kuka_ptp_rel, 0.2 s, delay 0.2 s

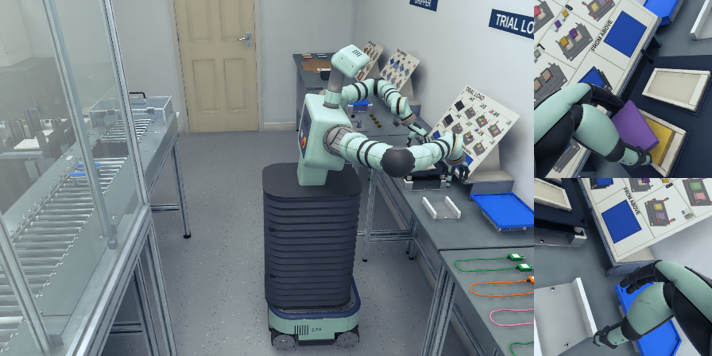R joints 67 98 -55 121 107 -56 28, 473 -291 141, 0 0 -100, 85 53 0, 66, tips 13 0 105, 18 78 105, 3 78 105. L joints 94 55 -72 126 85 -87 98, 454 44 128, 0 -1 -100, -91 42 0, 65, tips 13 -2 105, 18 -79 106, 4 -80 105. Torso joints 210. Base. Camera -231 -1599 877, 1 88 -47, 100 -3 -3

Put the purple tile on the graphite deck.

R: PTP_REL {A1 0.10, A2 -0.10, A3 0.00, A4 0.05, A5 -0.10, A6 -0.15, A7 0.24}
R: GRIP(65.9)
L: PTP_REL {A1 3.69, A2 -8.15, A3 -3.77, A4 -5.73, A5 3.09, A6 -5.31, A7 13.40}
L: GRIP(50.4)
